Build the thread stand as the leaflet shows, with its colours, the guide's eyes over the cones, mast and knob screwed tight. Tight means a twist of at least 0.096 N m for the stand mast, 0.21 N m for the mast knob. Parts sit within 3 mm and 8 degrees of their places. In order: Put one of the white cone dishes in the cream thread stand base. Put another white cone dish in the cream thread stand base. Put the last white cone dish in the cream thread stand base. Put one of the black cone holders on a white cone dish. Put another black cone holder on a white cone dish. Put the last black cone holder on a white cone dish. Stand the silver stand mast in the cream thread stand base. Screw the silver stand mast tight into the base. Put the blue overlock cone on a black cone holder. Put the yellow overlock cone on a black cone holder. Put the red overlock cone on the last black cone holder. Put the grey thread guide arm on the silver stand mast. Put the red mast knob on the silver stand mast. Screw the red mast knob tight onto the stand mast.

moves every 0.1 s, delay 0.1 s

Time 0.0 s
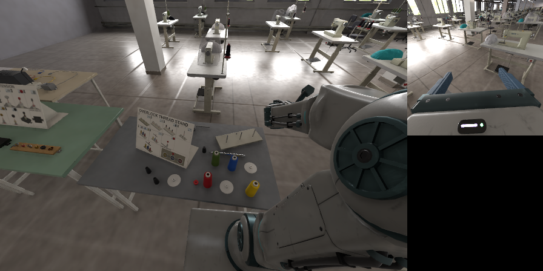C547 R603579360583529548551496414110e538515260 E504547

hold
R500497500
R500491500e500491500
R500482500e500482500
R500476500e500477499
R500474500e500478498
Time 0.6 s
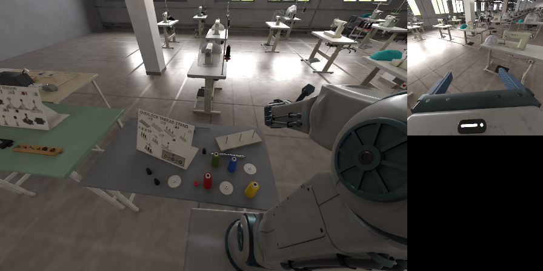C547 R603578360583529548551496414110e538516259 E504547

R500476500e500478498
R500479500e500479500
R500482500e500479502
R500488500e500481504
hold
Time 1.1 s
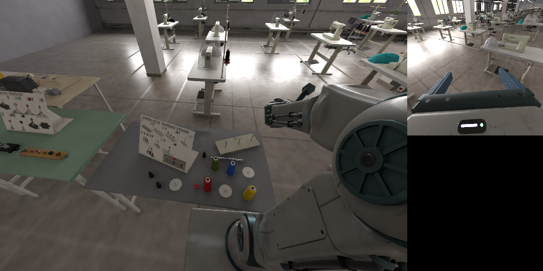C547 R603578360583529548551496414110e538516259 E504547

hold
hold
hold
hold
E493499
E470498
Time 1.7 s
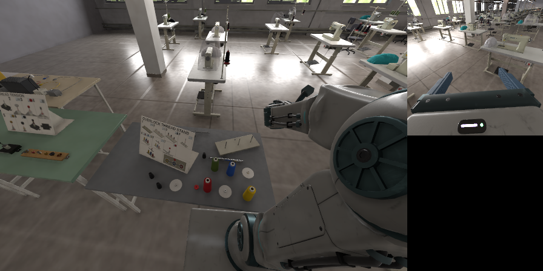C547 R603579360583529548551496414110e538515260 E504547

E439495
E410493
E398491
E407492
E436494
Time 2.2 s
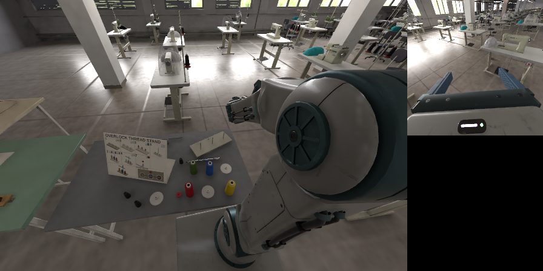C545 R557579386564529571575496434110e526515270 E486545

hold
hold
hold
hold
hold
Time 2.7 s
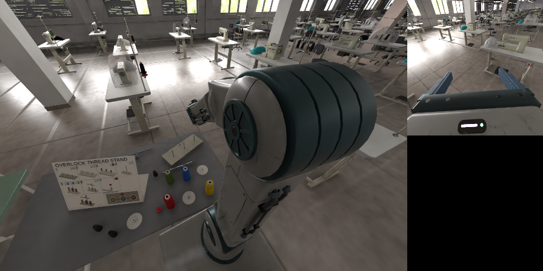C544 R521580395547529583588496452110e516516275 E473544

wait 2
B493500496
B479500489
B463501481
B452501475
R502499498 B448501473
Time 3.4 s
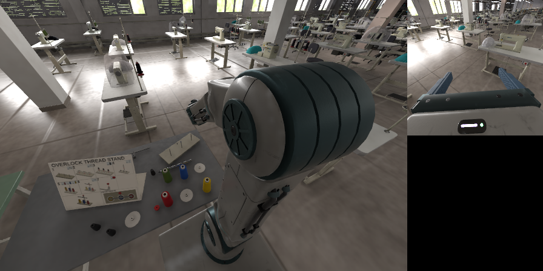C544 R521580395547529583588495452110e517516275 E473544

B452501475
B462501479
B477500488
B492500500
B501500512
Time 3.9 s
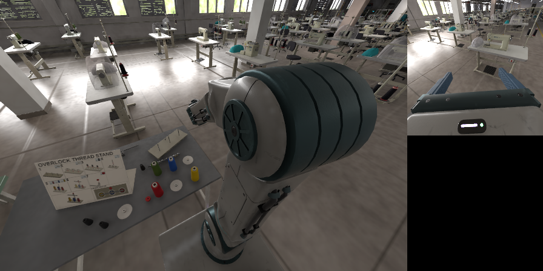C544 R521580395547529583588496452110e516516276 E473544

B504500526
R499499500 B505500540
R499499499 B506500553
R498500500 B507501562
B508501569
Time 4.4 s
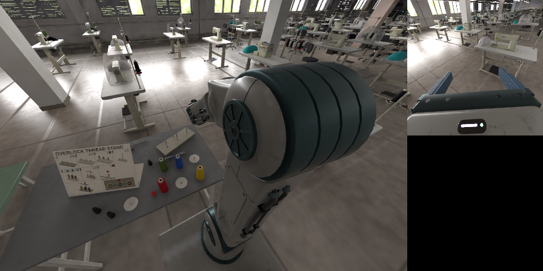C544 R521580395547529583588496452110e516516275 E473544

B508501574
B508501577
R500500500 B508501577
B508501573
B508501567
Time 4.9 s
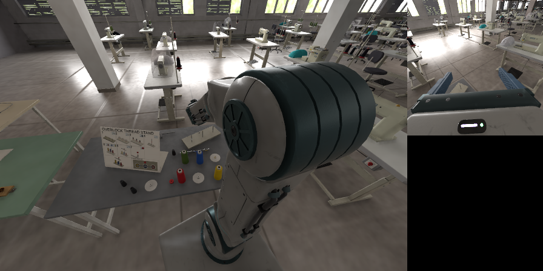C544 R521580395547529583588496452110e516516275 E473544

B507501559
B505501549
B504500537
B503500523
R501500500 B501500509
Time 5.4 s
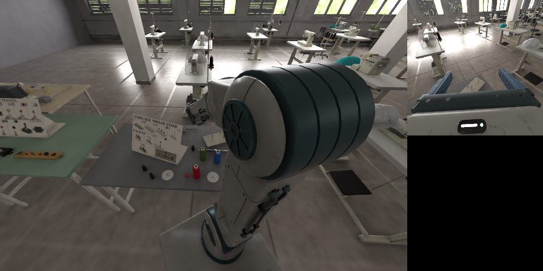C544 R521580395547529583588496452110e516516276 E473544

R502500500
hold
hold
hold
hold
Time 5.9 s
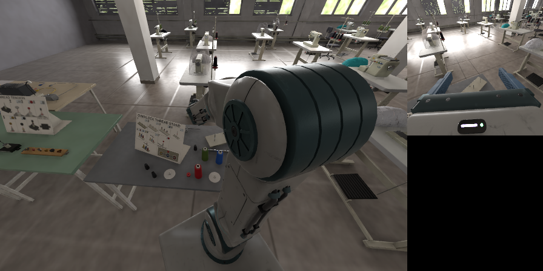C544 R521580395547529583588496452110e516516275 E473544

hold
R498506500499501503500
R495515501499502508494
R490529502498503516500
R485542502497505522494
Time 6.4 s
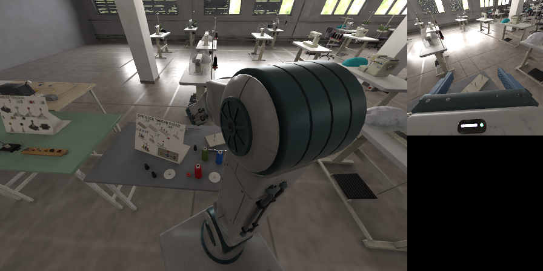C544 R520584396546534582587502451104e516516277 E473544

R481551500495507527500
R477554498495509530494
R476554495495511530500
R475553493494513530495
R474551491493514529500
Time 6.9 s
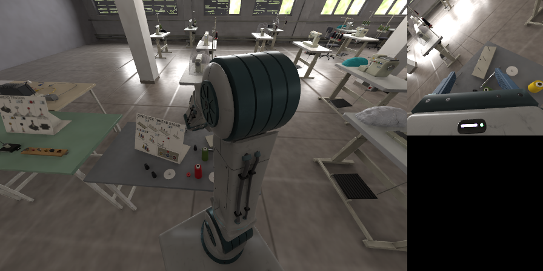C544 R509611394534560572567538436088e510517289 E473544

R474548490493515528495
R474546488493517528500
R473544487493518527495
R473542486493519526500
R473540485492520525495
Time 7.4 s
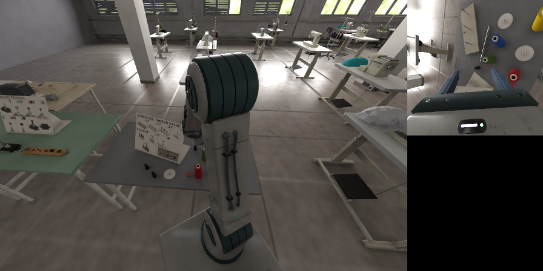C544 R494636389517581556519553417078e504520302 E473544

R474537485491521524500
R474535485491521523495
R473533485491522522500
R474531484491523521495
R475529485491524521500
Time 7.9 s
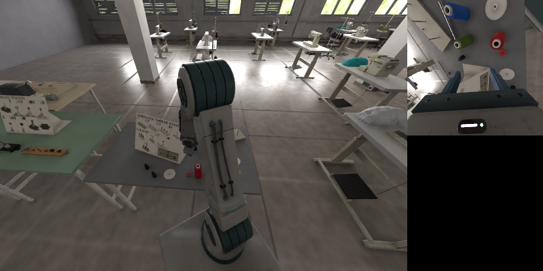C544 R480655381499592539464536414063e498525314 E473544

R475527485490524520495
R475525486489524519500
R476523487489525519496
R476522488489525518500
R476520488489525518495
